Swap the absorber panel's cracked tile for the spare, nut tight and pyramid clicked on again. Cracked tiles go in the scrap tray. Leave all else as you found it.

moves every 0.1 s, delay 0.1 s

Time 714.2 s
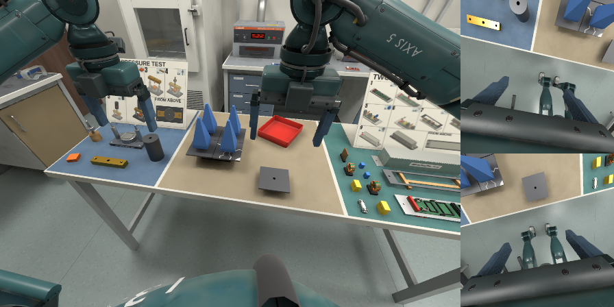C542 R527557323499600500598501482110e589531294 L443558337500600501598501480110e388535298

hold
B504503500
B515509500
B529517500
B540524500
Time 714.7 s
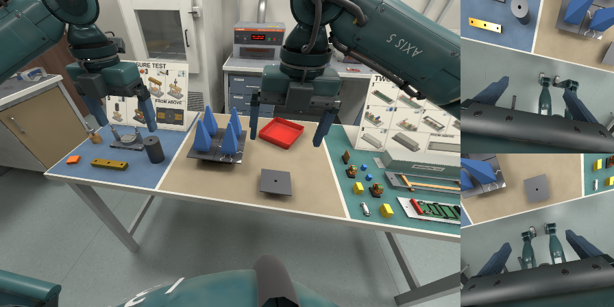C542 R527558324499600501598501483110e590532294 L443559338499600501598501480110e388536298

B544527500
B541525500
B532519500
B518510500
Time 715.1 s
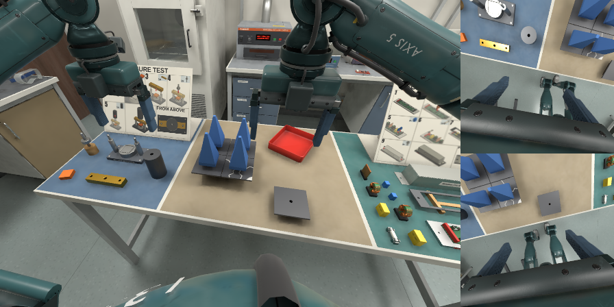C542 R529557326499600500598501482110e592531295 L445559341500600501598500480110e391535299

hold
hold
hold
hold
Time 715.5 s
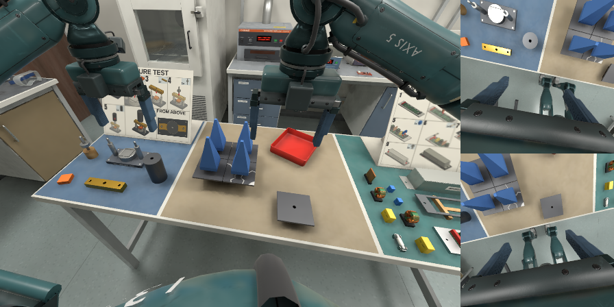C542 R527557324499600500598501482110e589530295 L443558338499600501598501480110e387535299

hold
hold
hold
hold
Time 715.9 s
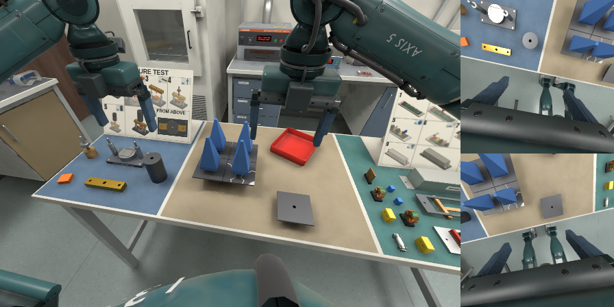C542 R527557324499600500598501482110e589530295 L443558338500600501598501480110e387535299

R498502500500501501500
R495505500499501503500
R492509500499502506500
R488512500499504508500
R484515499498505510500e504513499
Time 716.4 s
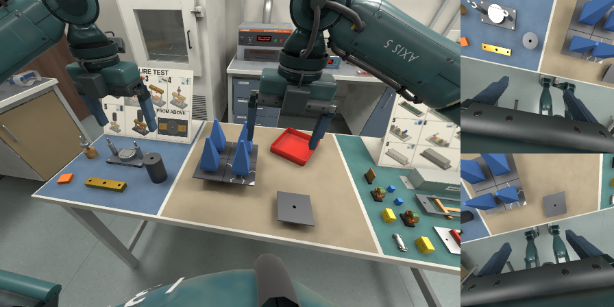C542 R525559324494600499598505480110e589533295 L443558338500600501598501480110e387535299

R480517498497506513500e506516498
R477519497496508515500e507519497
R474520496494509517500e507524496
R472520495493510519500e507526495
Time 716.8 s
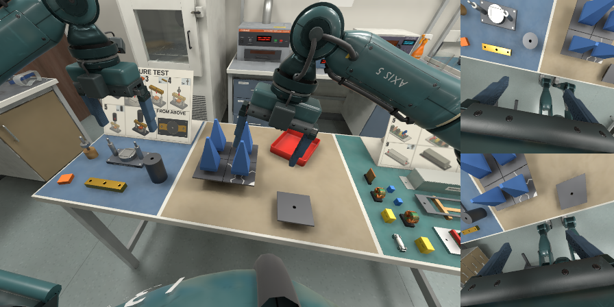C542 R517567321476597497593522470110e593540292 L444559337500600501598501480110e388536298

R470518494492512521500e508528493
R468516492489514522500e507530492
R467513492487516523500e507532490
R468510492486517525500e507534487
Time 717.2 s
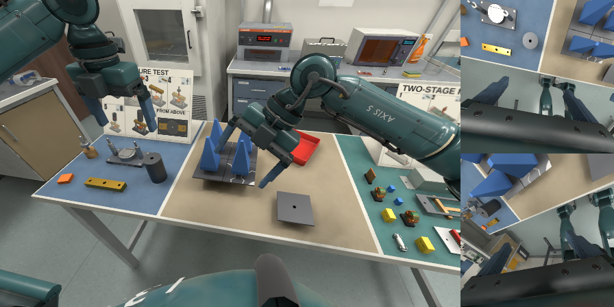C542 R502575320446584491575543450110e594552292 L443558338500600501598501480110e387535299

R470506492484518526500e509535483
R473502493481519527500e508535481
R477499495479520527500e507535479
R482496497477521527500e507535476
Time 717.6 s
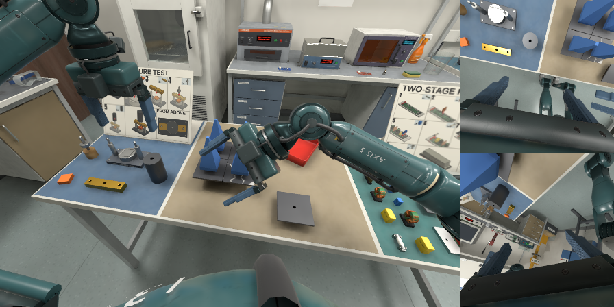C542 R488578316417555493539549422110e597567285 L443558338500600501598501480110e387535299

R488493500476521527500e507532474
R494493503475521528500e506531471
R501493506474521529500e506530469
R508494507473521528500e505528467
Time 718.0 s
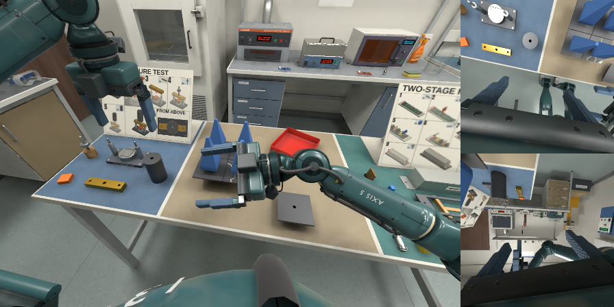C542 R482575316402517510494523403110e600581274 L443558338500600501598501480110e387535299

R515497509473522528500e504526466
R521500510473522528500e504523465
R526504509474521527500e503520465
R531508508474521527500e502517464
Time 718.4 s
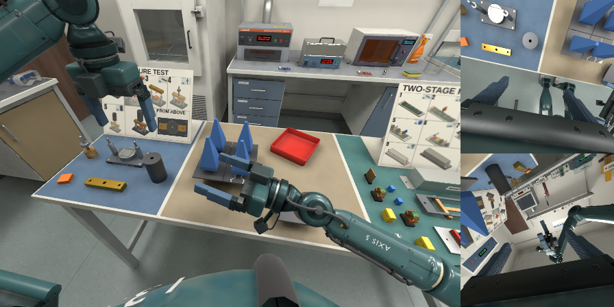C542 R488573320410486541463473411110e603592260 L443558338500600501598501480110e387535299

R535513507476520526500e502514465
R538515504478520525500e502512466
R540518501479520524500e502510467
R540521498480520522500e502507469
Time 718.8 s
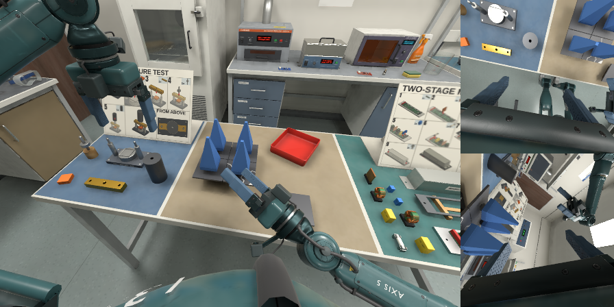C542 R503578323436477573460429442110e604598244 L443558338500600501598501480110e387535299

R539522494482519520500e501505471
R537522492484518518500e501503474
R535522490486517517500e501502476
R532521488488516514500e500501478
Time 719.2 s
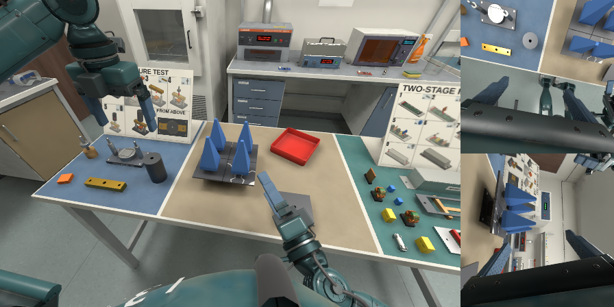C542 R521587321466485593475406476110e605600231 L443558338500600501598501480110e387535299

R529519487489515512500e500500481
R525516487491513511500e500499484
R521513488493511509500e500499487
R517511490494509506500e500500489
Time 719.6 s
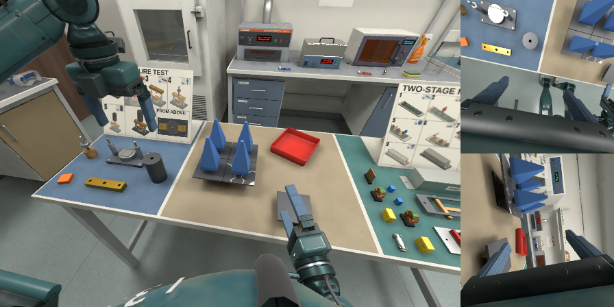C542 R534596316489497599491400496110e606599223 L443558338500600501598501480110e387535299

R513509492496507505500e500500492
R509506494497505503500
R504503497498503502500
R501501499
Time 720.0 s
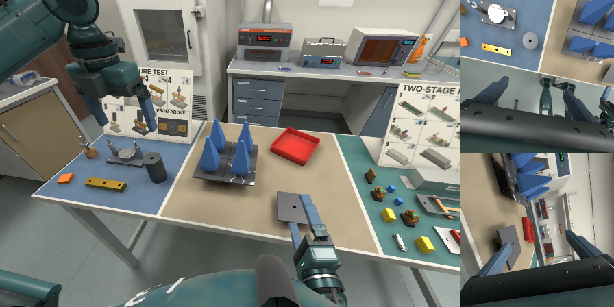C542 R540600312500504600499400504110e606599219 L443558338500600501598501480110e387535299

hold
hold
L504503500501500500500
L509508500503500499497e499499499
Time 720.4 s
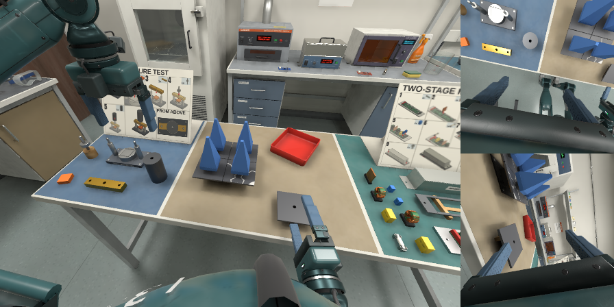C542 R541600312501505600500400505110e606599218 L443558338500600501598501481110e387535299

L515513501505500499500e498497498
L519516501507500499497e499497499
L524519501509500499500e502499502
L527521501510500498500e503504504
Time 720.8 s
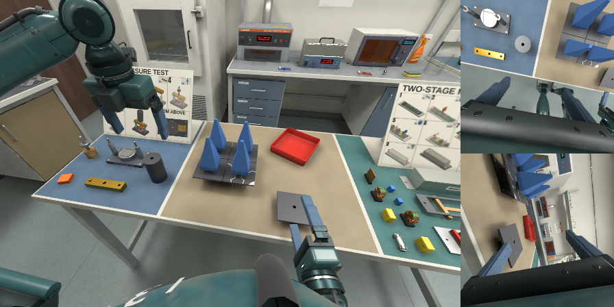C542 R541601310501505600500400505110e606600217 L450566337501600510598501480104e388536297

L528521501510500498500
L528522501509500498495
L527522501509500497500
L528523501510500497497
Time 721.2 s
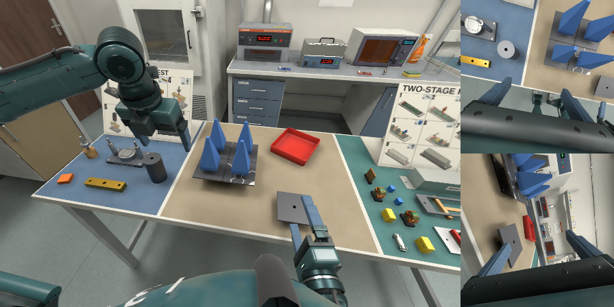C542 R541600312501505600500400505110e606599218 L462574339503597524598502481099e390537302

L528523500510500498500
L528522501510500498497
L527521501510500498500
L527521501510500498500
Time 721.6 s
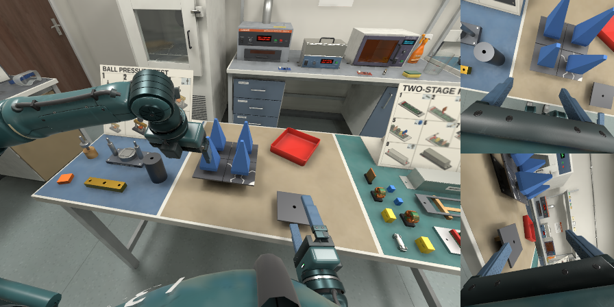C542 R540600312501505600500400505110e606599218 L475584340506592539598501481093e396542307

L528521500510500498500
L528521500510500498495
L528522500510500498500e523514512
L527521501510500498497e525513511
